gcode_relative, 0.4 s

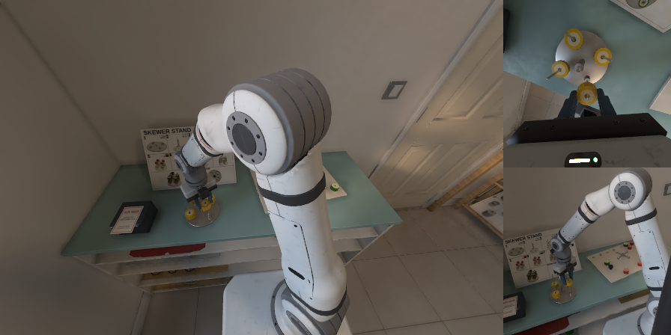R 399 291 122, 0 0 -100, 52 -85 0, 37. Base. Camera 6 143 671, 72 -6 -69, -9 -100 0

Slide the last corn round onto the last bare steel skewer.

G91 G1 X-0.1 Y-0.1 Z-45.9 A0.0 B0.0 C0.0 S27.1
